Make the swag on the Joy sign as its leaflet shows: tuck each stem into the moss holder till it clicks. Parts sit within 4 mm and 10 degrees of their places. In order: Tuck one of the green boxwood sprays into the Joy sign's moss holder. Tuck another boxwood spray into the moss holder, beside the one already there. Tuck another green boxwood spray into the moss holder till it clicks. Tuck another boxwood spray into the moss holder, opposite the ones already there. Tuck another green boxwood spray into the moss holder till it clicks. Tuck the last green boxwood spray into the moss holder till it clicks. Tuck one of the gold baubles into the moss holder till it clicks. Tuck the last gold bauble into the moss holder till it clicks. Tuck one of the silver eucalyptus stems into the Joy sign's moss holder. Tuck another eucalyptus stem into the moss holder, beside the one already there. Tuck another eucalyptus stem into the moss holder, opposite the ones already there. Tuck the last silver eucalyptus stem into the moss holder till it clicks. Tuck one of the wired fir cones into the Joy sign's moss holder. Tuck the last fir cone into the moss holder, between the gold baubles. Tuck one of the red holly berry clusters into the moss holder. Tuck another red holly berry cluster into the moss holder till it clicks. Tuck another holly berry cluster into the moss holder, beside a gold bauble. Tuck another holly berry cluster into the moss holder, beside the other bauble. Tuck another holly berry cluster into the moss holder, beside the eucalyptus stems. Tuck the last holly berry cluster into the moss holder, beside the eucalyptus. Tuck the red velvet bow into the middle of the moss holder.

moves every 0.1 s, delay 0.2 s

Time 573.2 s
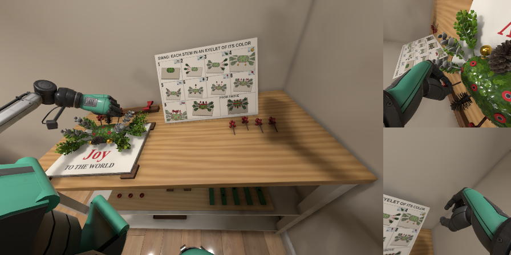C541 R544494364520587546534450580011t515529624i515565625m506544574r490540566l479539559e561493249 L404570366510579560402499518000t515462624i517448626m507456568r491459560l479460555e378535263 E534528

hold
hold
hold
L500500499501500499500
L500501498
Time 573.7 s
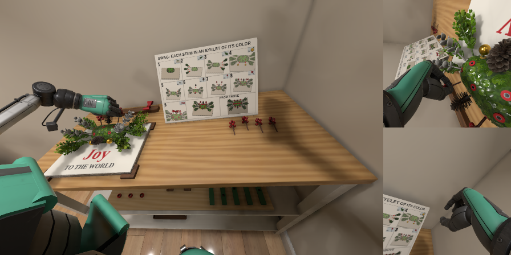C541 R544494364520587546534450580011t515529624i515565625m506544574r490540566l479539559e561493249 L404570366510579560402499518000t515462624i517448626m507456568r491459560l479460555e378535263 E534528

L499502497
L499502497
L499502497
L499501498
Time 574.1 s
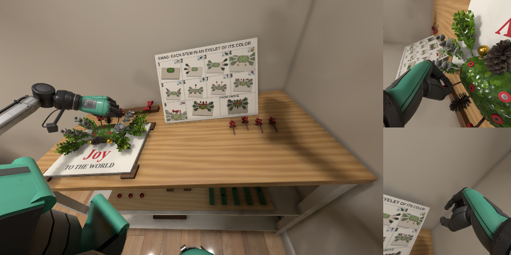C541 R544494364520587546534450580011t515529624i515565625m506544574r490540566l479539559e561493249 L404571365511579561402500518000t515462624i517448626m507456568r491459560l479460555e378535261 E534528

hold
L500500499
hold
hold
hold
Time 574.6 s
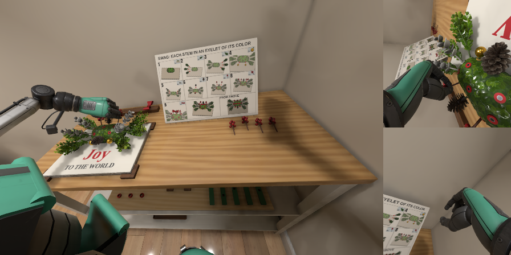C541 R544494364520587546534450580011t515529624i515565625m506544574r490540566l479539559e561493249 L404572364511579561402500518000t515462624i517448626m507456568r491459560l479460555e378535261 E534528

L499502498
L498505496
L498505495
L499504496
L499503497
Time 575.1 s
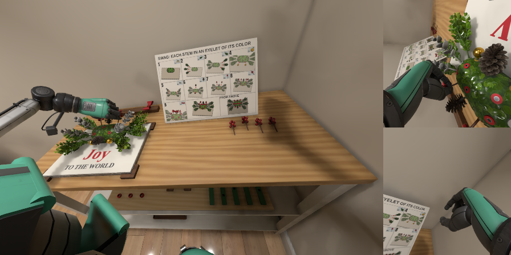C541 R544494364520587546534450580011t515529624i515565625m506544574r490540566l479539559e561493249 L403573363511579561402500518000t515462624i517448626m507456568r491459560l479460555e378536259 E534528

L499502497
hold
hold
hold
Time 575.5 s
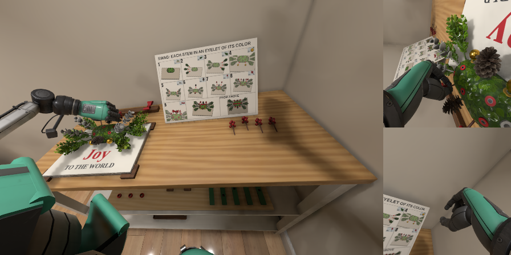C541 R544494364520587546534450580011t515529624i515565625m506544574r490540566l479539559e561493249 L403574362511579561402500518000t514462624i517448626m507456568r491459560l479460555e377536258 E534528

hold
L500501500
hold
hold
L500501499
L499502499
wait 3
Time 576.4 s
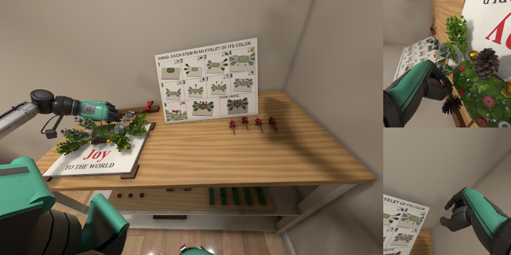C541 R544494364520587546534450580011t515529624i515565625m506544574r490540566l479539559e561493249 L403574362511579561402500518000t514462624i517448626m507456568r491459560l479460555e377536258 E534528

L500502499t504494499m500500499l500499499
L499502498
hold
hold
hold
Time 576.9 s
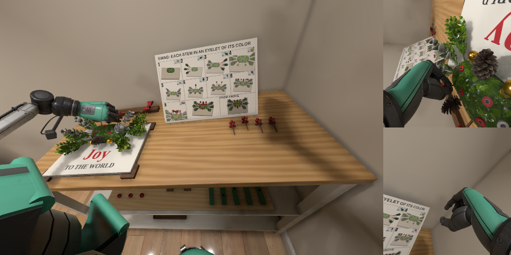C541 R544494364520587546534450580011t515529624i515565625m506544574r490540566l479539559e561493249 L402574361511579561402500518000t514462625i517448626m507456567r491459560l479460554e377536258 E534528

L500501501
L501500501t503496499i501504499
Lt501499500i500501500
Lt499500500i500499500
Lt500501500
Lt500502500i500498500
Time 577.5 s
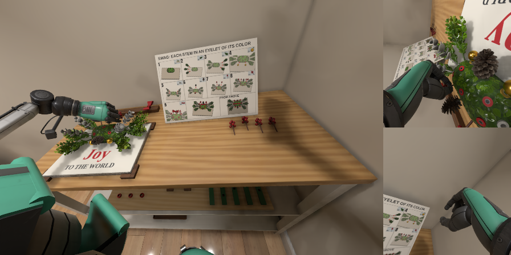C541 R544494364520587546534450580011t515529624i515565625m506544574r490540566l479539559e561493249 L403574361511579561402500518000t514463625i517448626m507456567r491459560l479460554e377536258 E534528

Lt500502500i499496500
Lt501505500i499490500m500500501r500500501l500500501
Lt501505499i499488499m500500504r500500502l500501502
Lt501502499m500500505r500501504l501502503
Lt500499500i499497500m500500505r500501504l501502503
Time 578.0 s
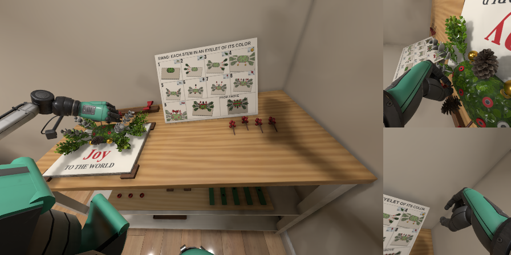C541 R544494364520587546534450580011t515529624i515565625m506544574r490540566l479539559e561493249 L403574362511579561402500518004t515468625i516442625m507457569r491459561l478460555e377536258 E534528

Lr499500502
Li500502500r499500502l500500501
Lt500499500i500502500l500499501
hold
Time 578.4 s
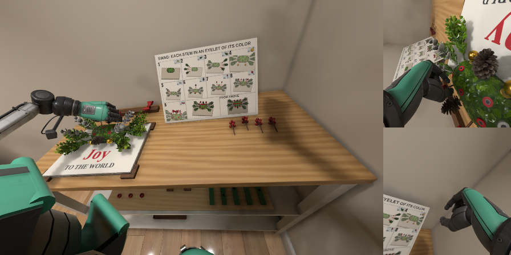C541 R544494364520587546534450580011t515529624i515565625m506544574r490540566l479539559e561493249 L403574362511579561402500518004t515467625i516439625m507457574r490460565l479462558e377536258 E534528

Lr500500501l500500501
L500498499m499500501l500500501
L499492494
L499484488t500502500i500497500
L506474485t500505500i499495500
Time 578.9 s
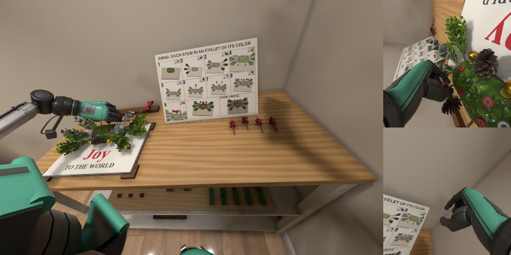C541 R544494364520587546534450580011t515529624i515565625m506544574r490540566l479539559e561493249 L403572360511579561402500518003t515466625i516440625m506457574r490460566l479461560e377536257 E534528

L517467485499499500500
L532468489497499500500
L543474494496498501500i500498500
L551482497495498501500
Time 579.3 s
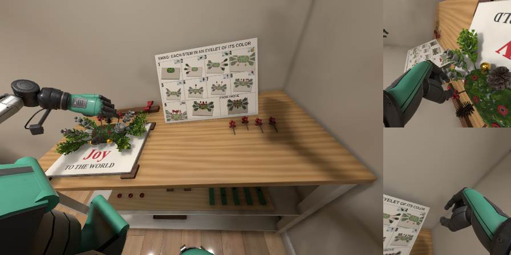C541 R544494364520587546534450580011t515529624i515565625m506544574r490540566l479539559e561493249 L412560355510580559401500517010t515471625i515436625m506456575r490460566l479461560e377533253 E534528

L554489497494497500500
L555494497493497500500e502496519
L554496496493497500500
L555497497493497500500
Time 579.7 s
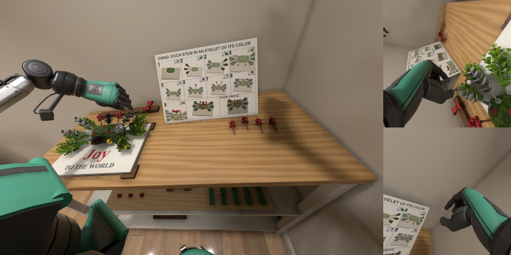C541 R544494364520587546534450580011t515529624i515565625m506544574r490540566l479539559e561493249 L434556354506586551401500512011t515471625i515435625m506456575r490460566l479461560e378530259 E534528

L555498497494497500500
L555499497494497500500
L554499496493497500500
L555499496493497500500
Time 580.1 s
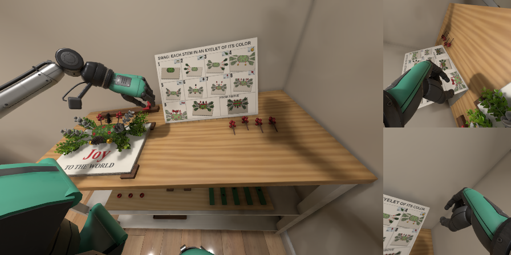C541 R544494364520587546534450580011t515529624i515565625m506544574r490540566l479539559e561493249 L454555353504590544400500508011t515471625i515435625m506456575r490460566l479461560e380528272 E534528

L555499497494497500500
L555499497494497499500
L555499496493496499500
L555498496493496499500
